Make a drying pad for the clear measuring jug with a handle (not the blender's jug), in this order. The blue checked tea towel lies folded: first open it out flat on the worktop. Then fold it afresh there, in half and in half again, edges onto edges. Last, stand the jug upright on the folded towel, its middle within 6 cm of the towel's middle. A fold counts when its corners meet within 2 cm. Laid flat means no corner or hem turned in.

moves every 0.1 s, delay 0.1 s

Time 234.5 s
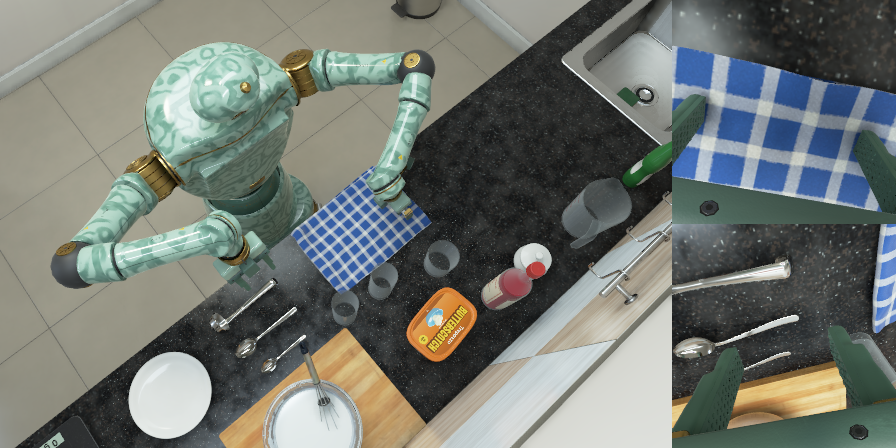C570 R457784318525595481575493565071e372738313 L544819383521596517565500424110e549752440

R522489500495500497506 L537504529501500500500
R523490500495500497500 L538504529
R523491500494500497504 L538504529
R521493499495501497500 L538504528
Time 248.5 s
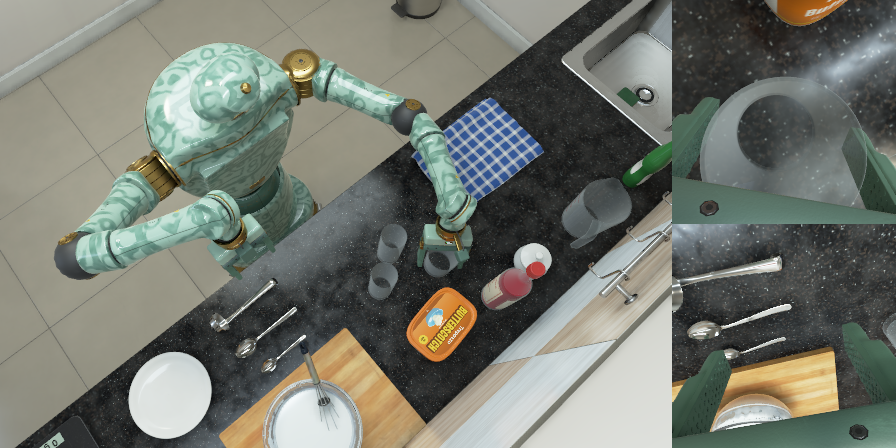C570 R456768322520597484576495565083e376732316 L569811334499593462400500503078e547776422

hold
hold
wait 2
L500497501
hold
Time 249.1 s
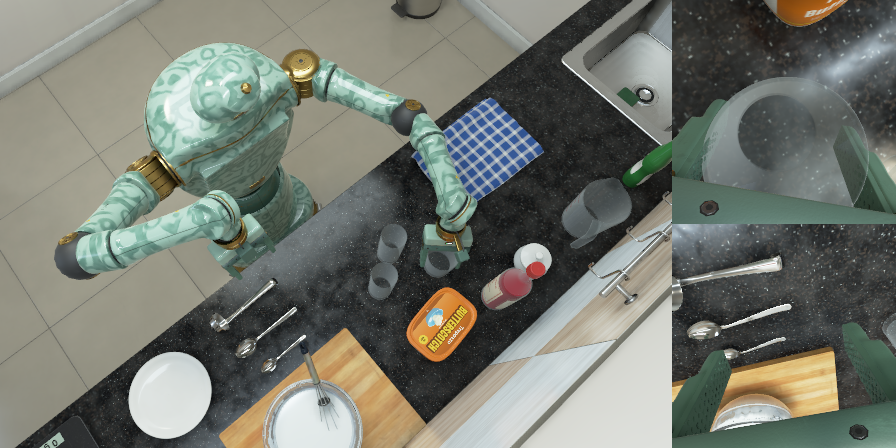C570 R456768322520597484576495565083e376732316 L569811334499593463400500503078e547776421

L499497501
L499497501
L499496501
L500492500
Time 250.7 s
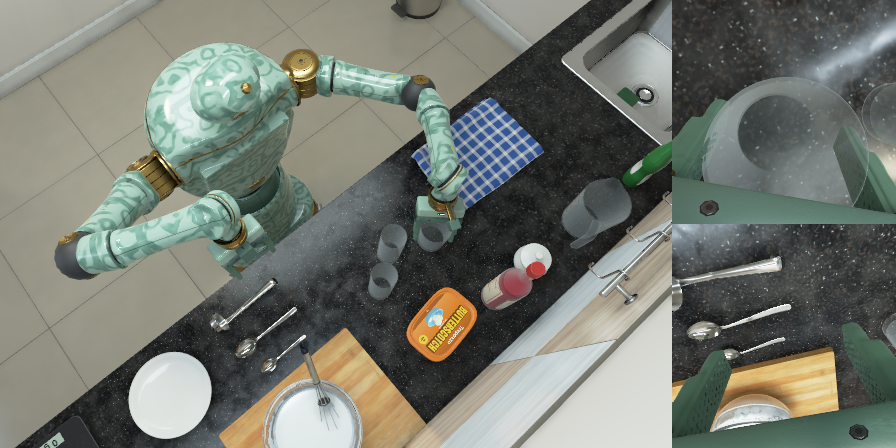C570 R456768322520597484576495565083e376732316 L564806352500592462400501503078e554775442

L470498536
L469499534
L467499532501500501500
L463499524
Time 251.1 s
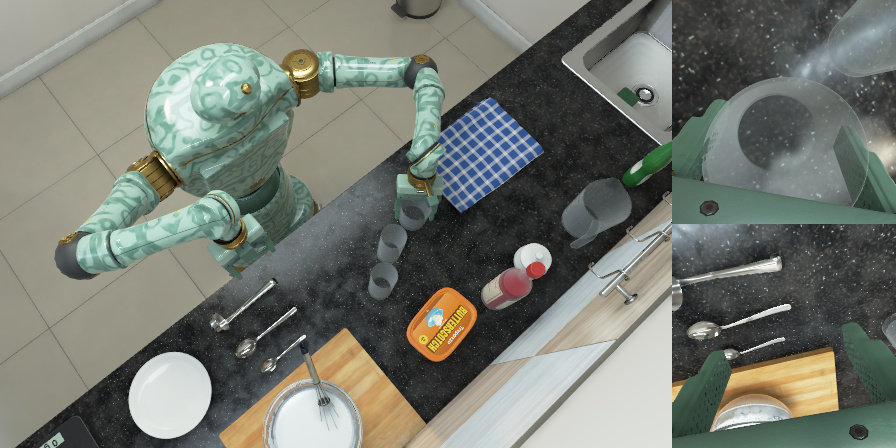C570 R456768322520597484576495565083e376732316 L552806366500592462400501503078e556775457

L459499513
L458499499
L459499487e499490475
L461499480
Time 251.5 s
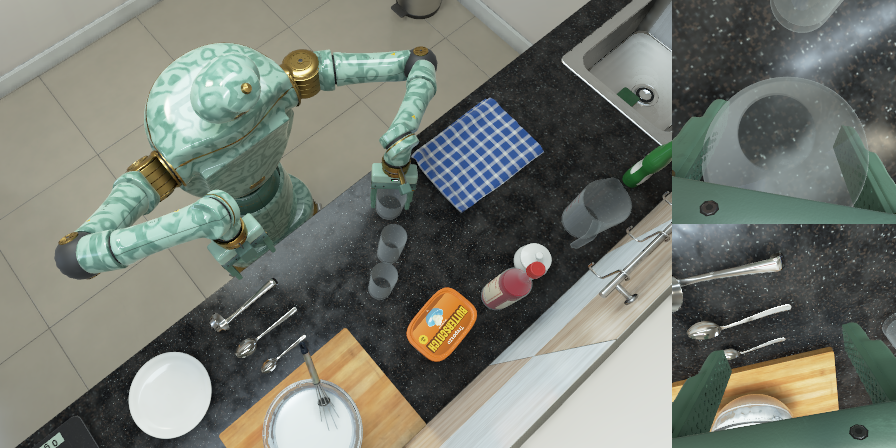C570 R456768322520597484576495565083e377732316 L536806372499593462400500502078e555774459

L461498478
L462498477
L464499476
L467500476
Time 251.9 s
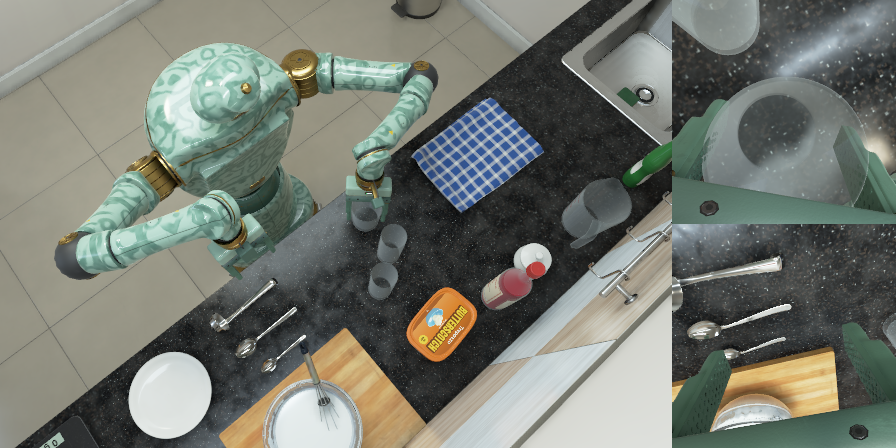C570 R456768322520597484576495565083e377732316 L520806362499593462400500503078e554770445

L472499477
L476500477
L478501477
L481503480500500500500
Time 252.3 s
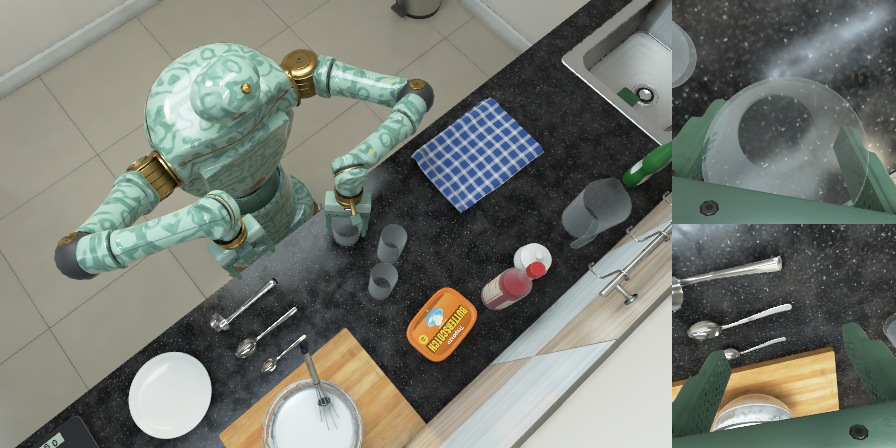C570 R456768322520597484576495565083e377732316 L508807352499593462400500503078e550768430

L486504485
L492507492
L497508498
L499505501
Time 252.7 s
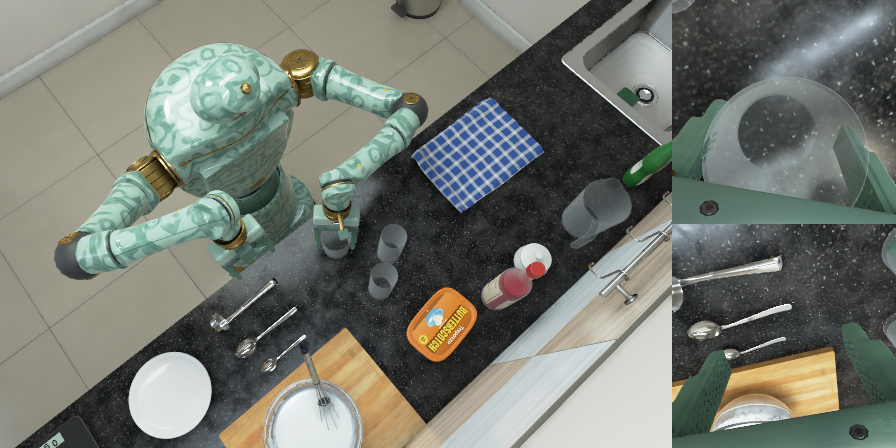C570 R456768322520597484576495565083e376732316 L502809344499593463400500503078e546769421

hold
L500500501
hold
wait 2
L500500500501500500526
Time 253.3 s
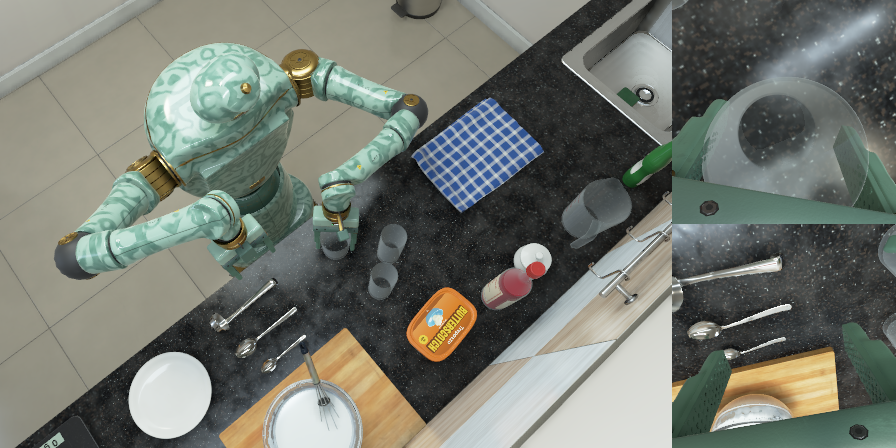C570 R456768322520597484576495565083e376732316 L502810345499593462400500503078e547770421

L500499500
hold
hold
L499496502
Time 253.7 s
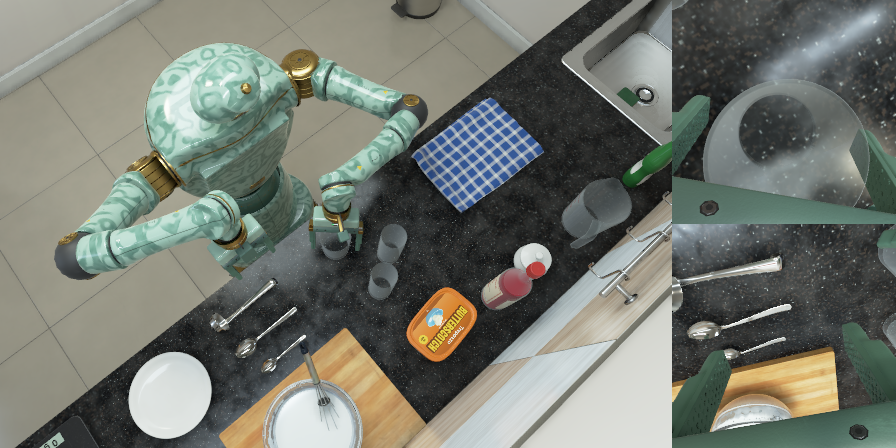C570 R456768322520597484576495565083e376732316 L502810344499593463400500503104e546769421

L500482508
L501467514
L501458517
L502458519
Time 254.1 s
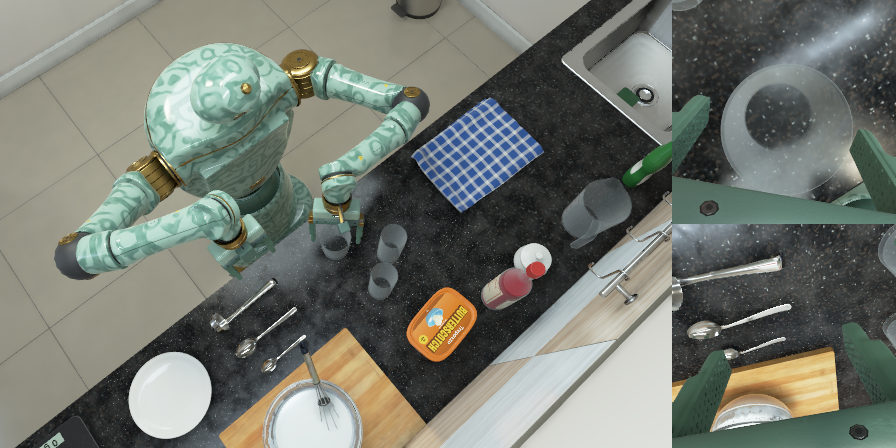C570 R456768322520597484576495565083e376732316 L502801348499593463400500503104e547765423

L509461522500496499500
L518464525500492498503
L530470530500487496500
L539476532500484495500
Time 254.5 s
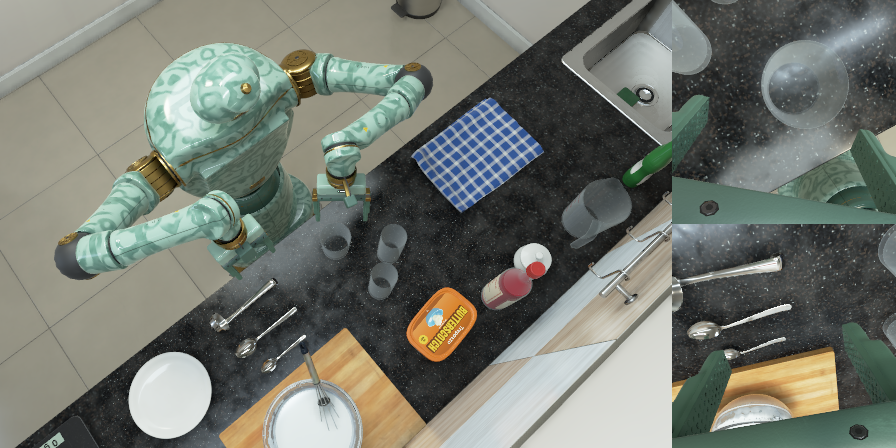C570 R456768322520597484576495565083e376732316 L507785358503592462400502495107e547754432

L543478533499482495500
L543479533499482494500e501485543
L544481532497482494500
L545483530496482493503
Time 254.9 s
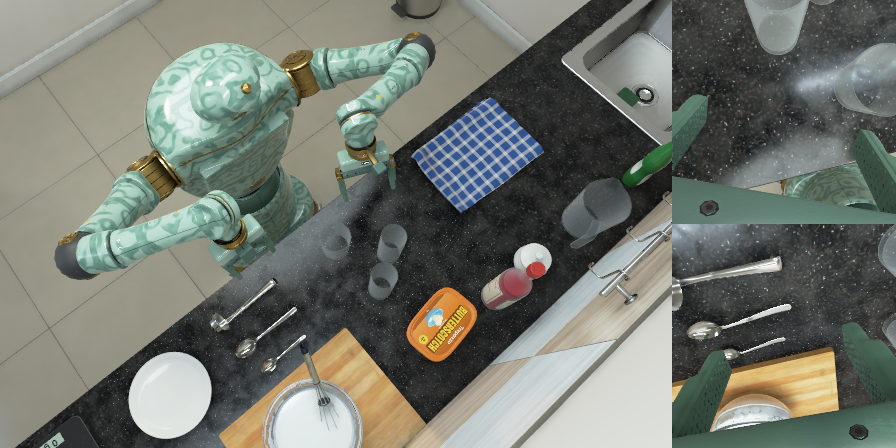C570 R456768322520597484576495565083e376732316 L524776371520591463405509471107e549748449

L547487526495482492500
L547491522493483492500
L548495517492485491500
L549498514491486490500
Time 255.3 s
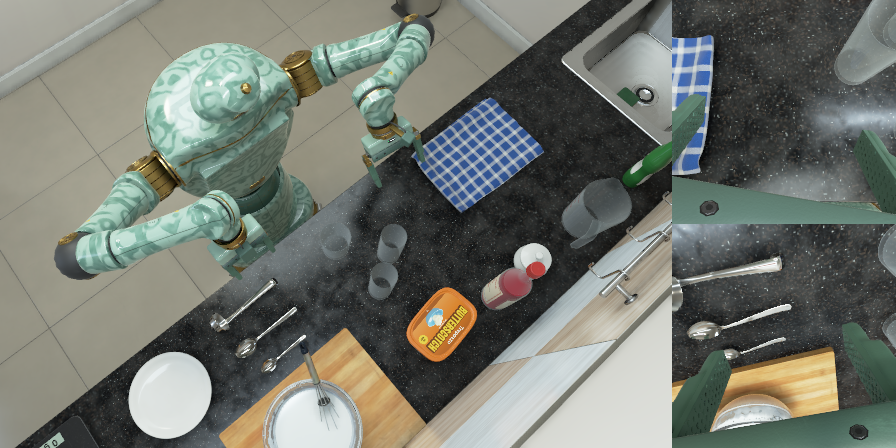C570 R456768322520597484576495565083e376732316 L544772382538584462416514448110e549749464

L549500512490486490500
L549500512488487490500
L548500512488488490500
L549500511487488490500
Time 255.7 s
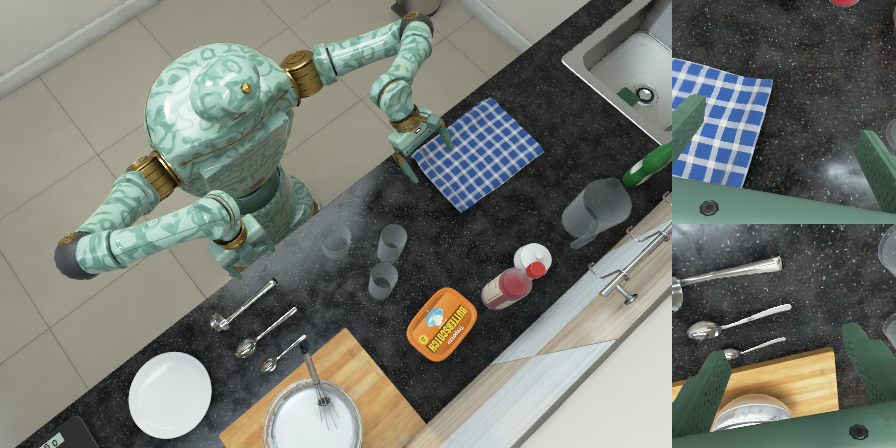C570 R456768322520597484576495565083e376732316 L564772387556572459430516431110e551757473

L549501510487489490500
L550501509486490490500
L553501506486491489500
L555501502487491489500
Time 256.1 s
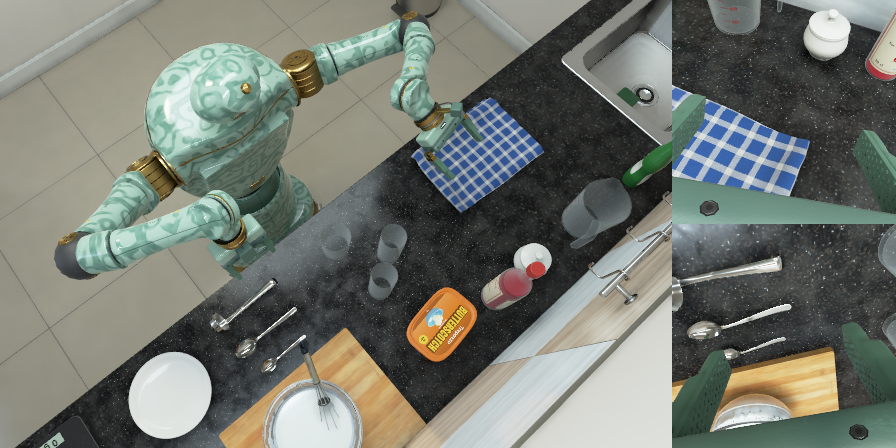C570 R456768322520597484576495565083e376732316 L585772392572555457443510418110e550766482

L556502496488492488500e501509501
L556502491488493487500e502507496
L555502489489495486500
L555504488489495486500
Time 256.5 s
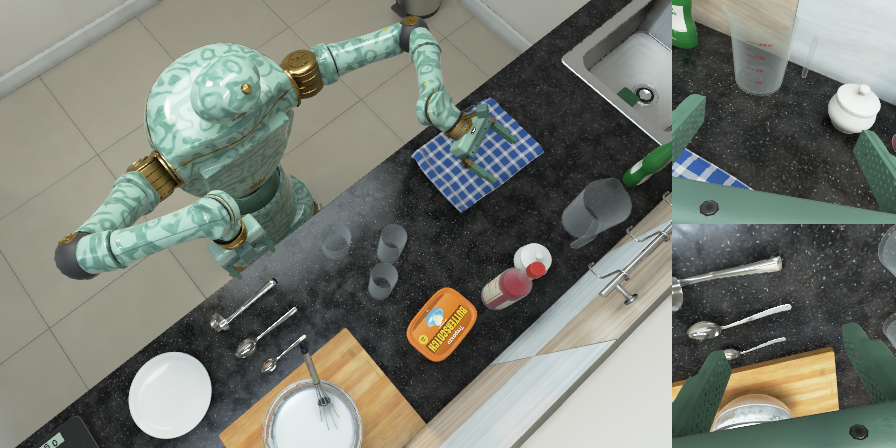C570 R456768322520597484576495565083e376732316 L608773390584535459454505411110e551771483

L555504488489495487500
L551504488490496488500
L532502493494498492500
L511501498497500496500
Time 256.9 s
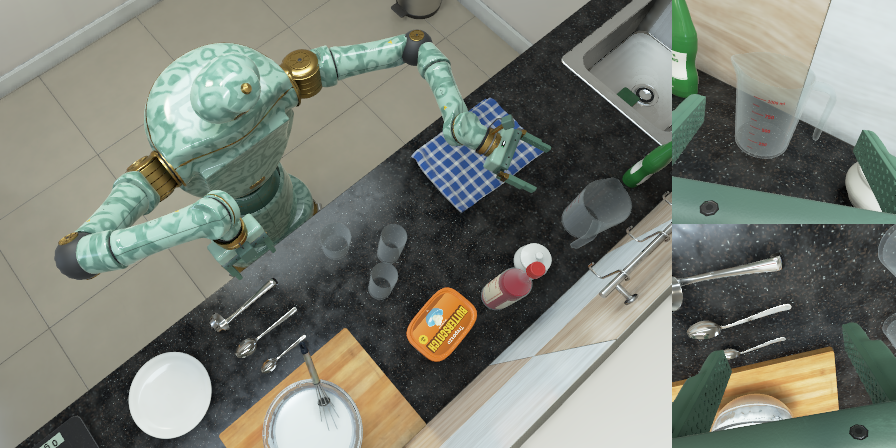C570 R456768322520597484576495565083e376732316 L630775386591515461461500408110e553774475

L500499500499500498500
hold
R500500500
hold
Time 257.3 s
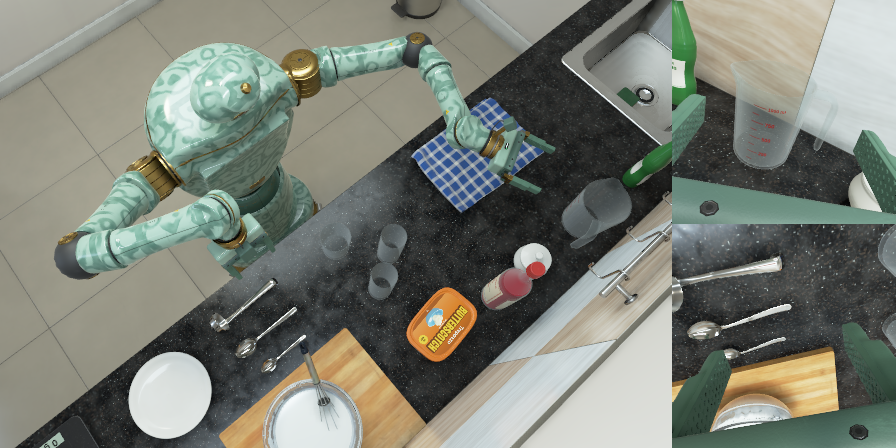C570 R456768322520597484576495565083e376732316 L631775385591512461461500408110e554775474

hold
R500502500 L500501500
R500508499501500500500e503511495 L501508499e502514499
R501516499e505522490 L501517499e504528498
R501524498e506529488 L501527499501500501500e505536499
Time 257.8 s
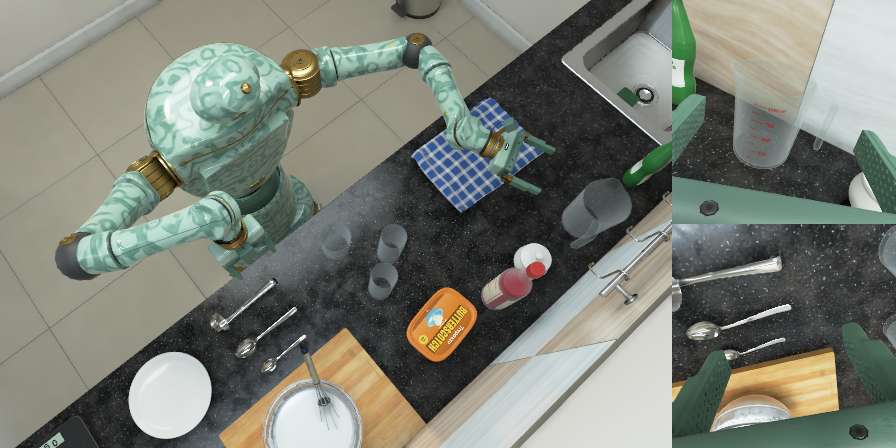C570 R456769322520597484576495565083e377734315 L631776385591512461461500408110e554777473

R501528499500500501500e506531487 L501529499e505537499
R500526500e506530488 L501526501e505536500
R500523500e505528489 L500523501e504533500
R499522501e504526490 L500521500e504530500
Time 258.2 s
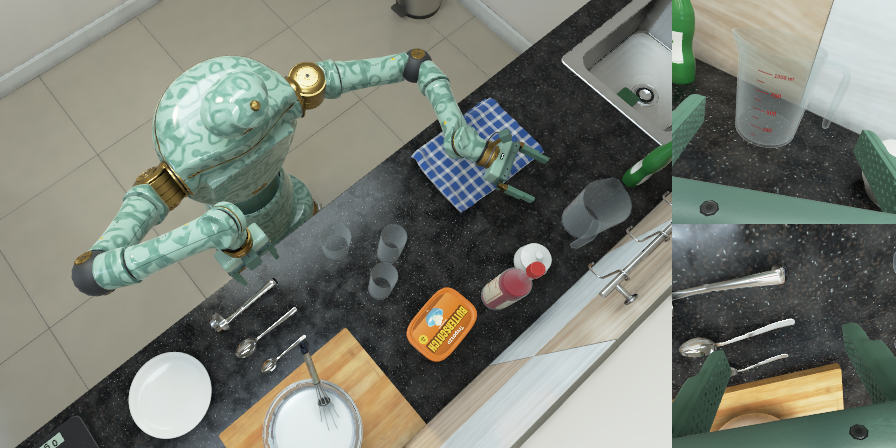C570 R457780321519597485576495565083e380747310 L632788385591514461461501408110e556793473

R498520501e503524491 L499519501e504528500
R499519501e504524491 L499519501e504528500
R499519501e504524491 L499518501e504527500
R499518501e504524491 L499516501e504527500
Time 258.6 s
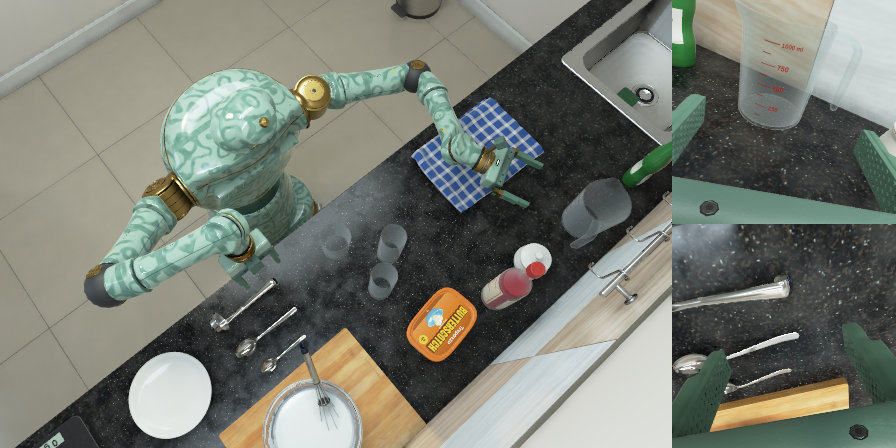C570 R457789321519597484576495565083e381757306 L631797385591513461461501408110e558805473

R498512502500500499500e504521493 L499510502499500499500e504526500
R498504503499500499500e503513496 L499503503e502518500
L498498502e500509501
hold
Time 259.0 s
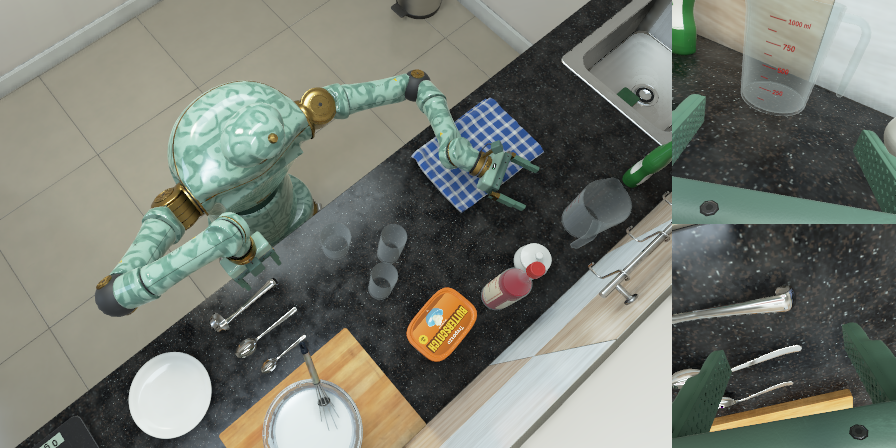C570 R456795322520597484576495565083e383766303 L631803385591513461460500408110e559815473

hold
hold
hold
R499500501 Le500494502
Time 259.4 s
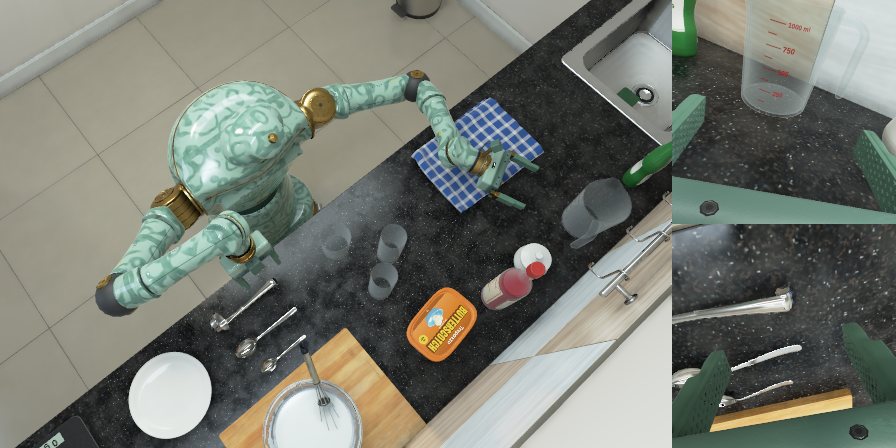C570 R456795322520597484576495565083e383765303 L631802385591513461460500408110e559815473

Le500487503
Le500484504
Le500484503
Le499485504
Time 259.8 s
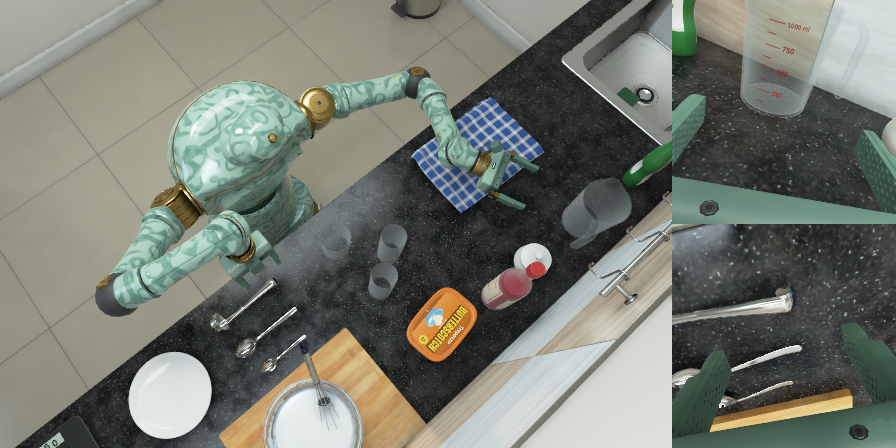C570 R456795322520597484576495565083e383765303 L631802385591512461461500408110e559811474

Le499486503
Le499486503
Le499486502
L500500500e499488502
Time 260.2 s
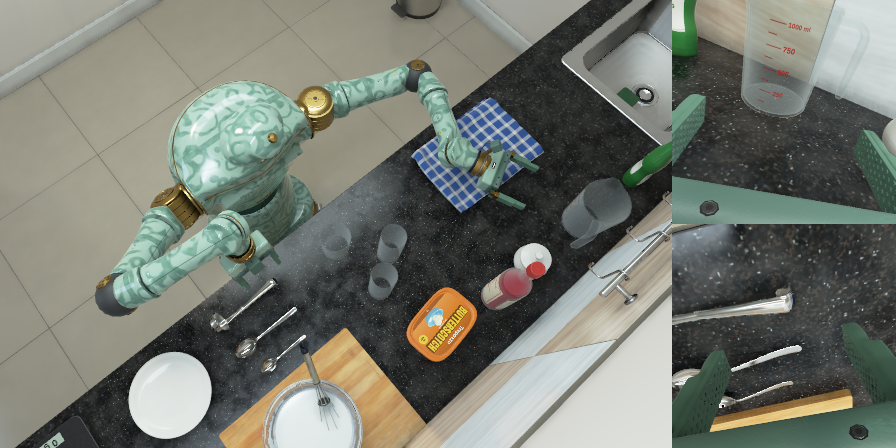C570 R456795322520597484576495565083e383765303 L631802385591512461461500408110e559805475

Le499486501
Le499486501
L499499500e499485500
Le499486500
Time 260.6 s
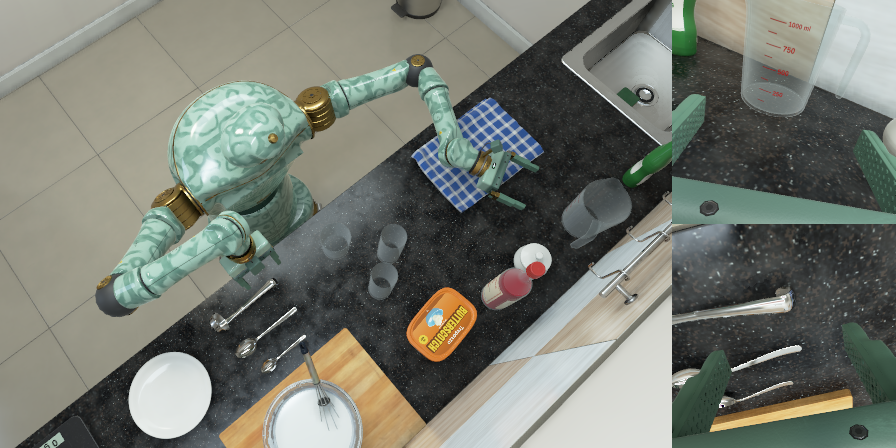C570 R456795322520597484576495565083e383765303 L631802385591512461460500408110e558799475

Re500500500 Le498484499
Le497483498
L500500500e497482497
R499499500 L500500501e496480498
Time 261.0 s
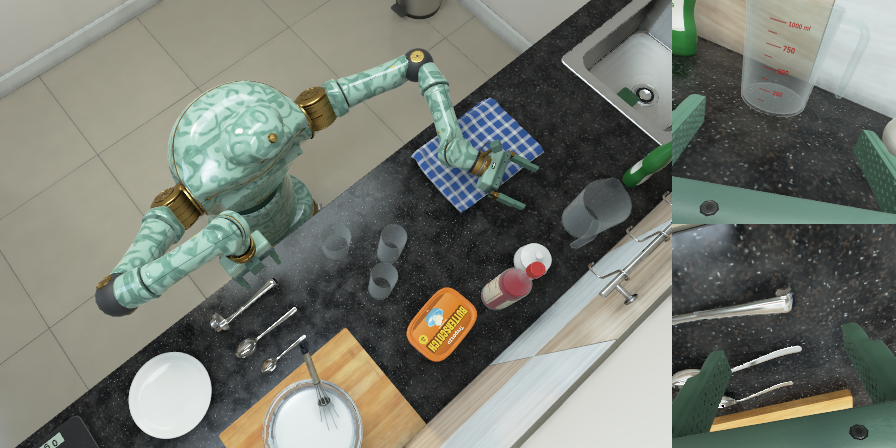C570 R456795322520597484576495565083e383765303 L631802385591512461460500408110e557793475

L499501501e496478495
Le496481496
L500499501
hold
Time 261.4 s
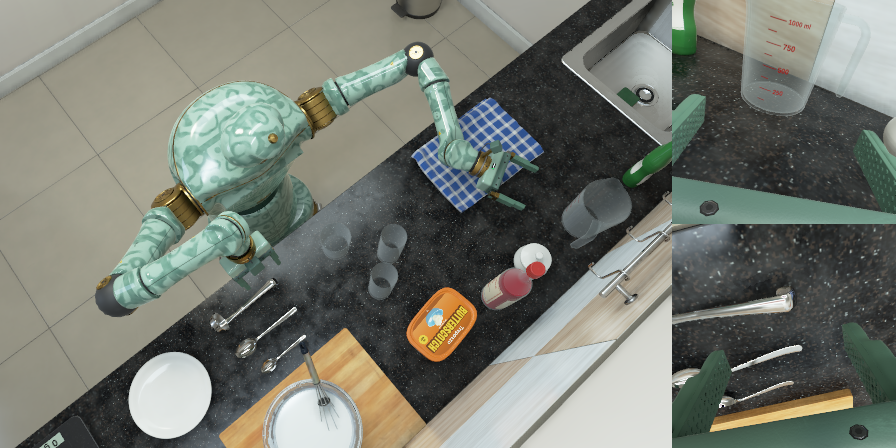C570 R456795322520597484576495565083e383765303 L631802385591512461460500408110e556785474

hold
hold
L513501495501499501500e504502490
L528504489501499502500e508503478
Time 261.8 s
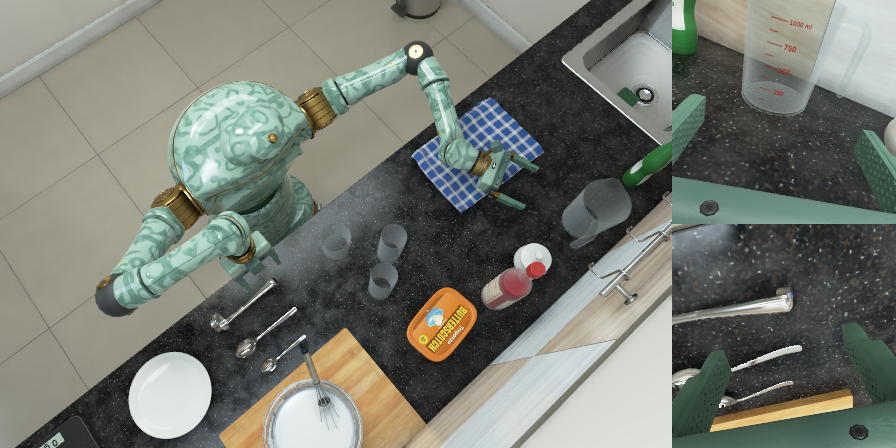C570 R456795322520597484576495565083e383765303 L631802385591512461460500408110e556784474

L535507485501500502500e509506475
L535506486501500502500e509507473
L533505488e509509473
Re500500500 L530505487e507511474
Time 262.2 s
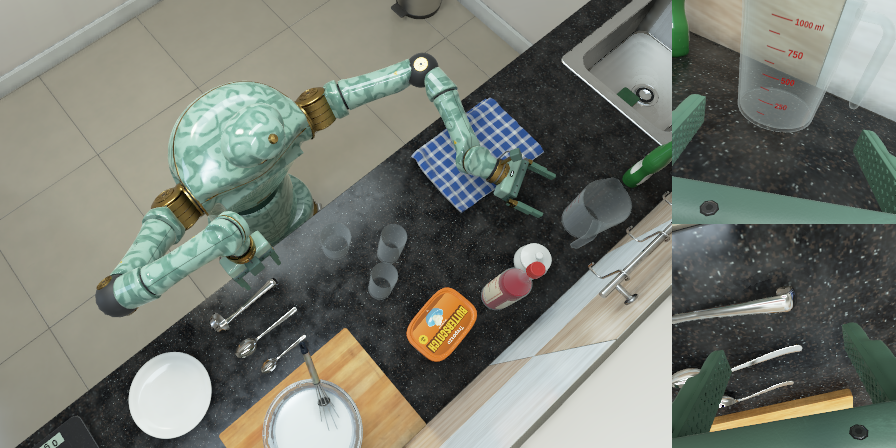C570 R456795322520597484576495565083e383765303 L645804380591515462461500408110e559786464

L526506488e505512477
L522505490e504511479
L520504492e503509479
L518503492500500500500e502507478
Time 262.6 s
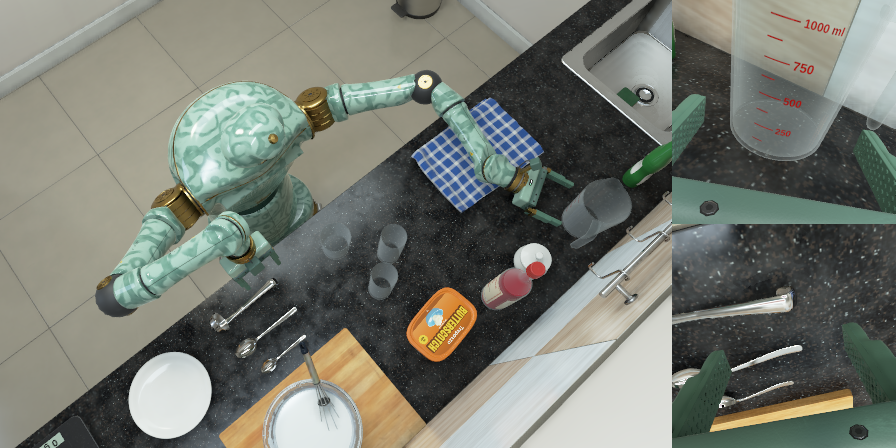C570 R456795322520597484576495565083e383765303 L656807376591516462461500408110e562790453

L512502494
hold
hold
L499499501
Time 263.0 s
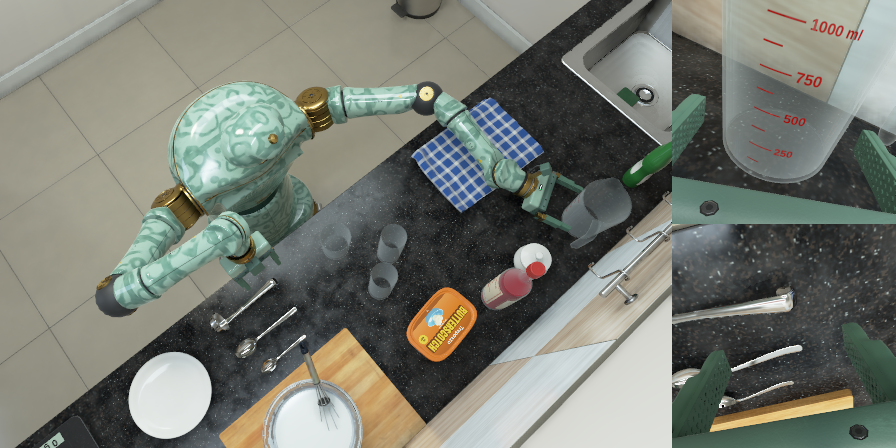C570 R456795322520597484576495565083e383765303 L662808373591516462461501408110e562792447

L500500500
L504501498
L509501495
L511502494
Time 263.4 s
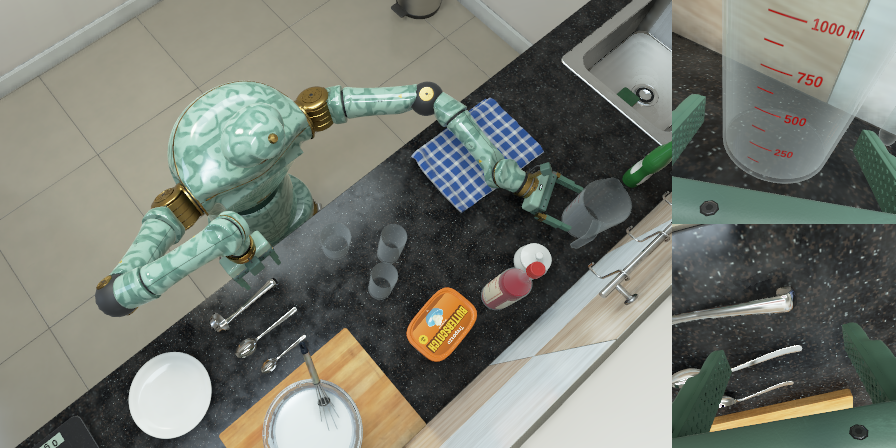C570 R456795322520597484576495565083e383765303 L662808373591516462461500408110e562792446

L511502494
L511500496
L510500496
L510499496
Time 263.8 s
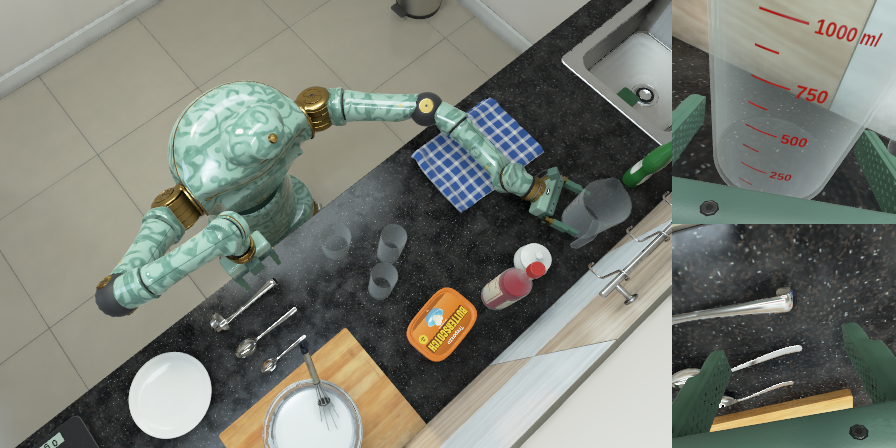C570 R456795322520597484576495565083e383765303 L667809371591516462461501408110e562794438

L510499496
L511501496500500501500
L510500496
L506497497500500499500
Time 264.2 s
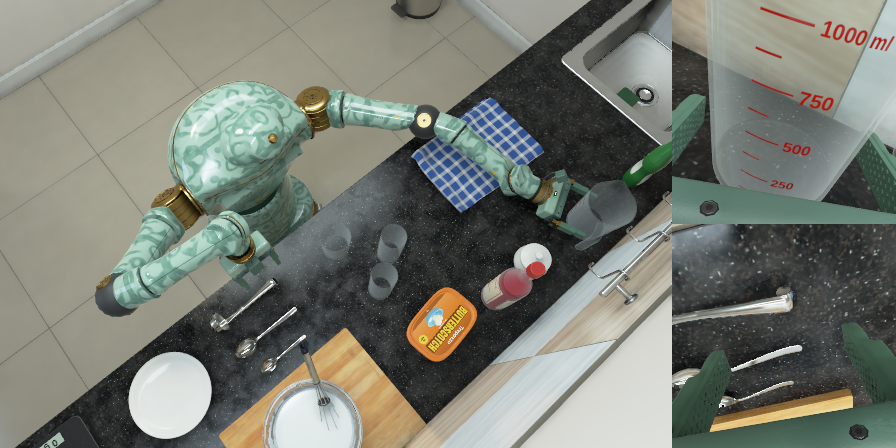C570 R456795322520597484576495565083e383765303 L672810369591517462461500408110e561796429

hold
hold
hold
hold
